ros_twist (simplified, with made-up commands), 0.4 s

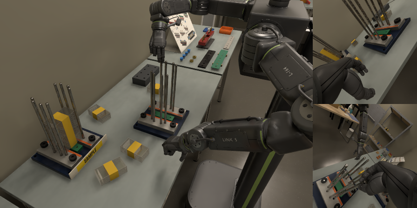R 428 130 298, -1 -1 -100, -33 95 0, 1, tips 13 32 105, 20 47 105, 6 43 105, -8 35 48, -18 35 44. L 248 400 73, 0 0 -100, -96 27 0, 43, tips 13 -11 104, 20 -67 105, 5 -67 105, -8 -34 55, -18 -33 50. Base. Camera 103 882 691, 33 -72 -61, -91 -42 1

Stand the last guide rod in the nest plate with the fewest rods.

right_twist: {linear: {x: 0.003, y: -0.001, z: -0.001}, angular: {x: 0.00, y: 0.00, z: 0.00}}
right_gripper: {position: 0.000}
right_thumb: {thumb_x: -0.003, thumb_y: 0.002, thumb_z: 0.000}
right_index: {index_x: 0.000, index_y: 0.000, index_z: 0.000}
right_middle: {middle_x: 0.000, middle_y: 0.000, middle_z: 0.000}
right_ring: {ring_x: 0.000, ring_y: 0.000, ring_z: 0.000}
right_little: {little_x: 0.000, little_y: 0.000, little_z: 0.000}
left_twist: {linear: {x: 0.000, y: 0.000, z: 0.000}, angular: {x: 0.00, y: 0.00, z: 0.00}}
left_gripper: {position: 0.042}
left_thumb: {thumb_x: 0.000, thumb_y: 0.000, thumb_z: 0.000}
left_index: {index_x: 0.000, index_y: 0.000, index_z: 0.000}
left_middle: {middle_x: 0.000, middle_y: 0.000, middle_z: 0.000}
left_ring: {ring_x: 0.000, ring_y: 0.000, ring_z: 0.000}
left_little: {little_x: 0.000, little_y: 0.000, little_z: 0.000}
cmd_vel: {linear: {x: 0.000, y: 0.000}, angular: {z: 0.000}}
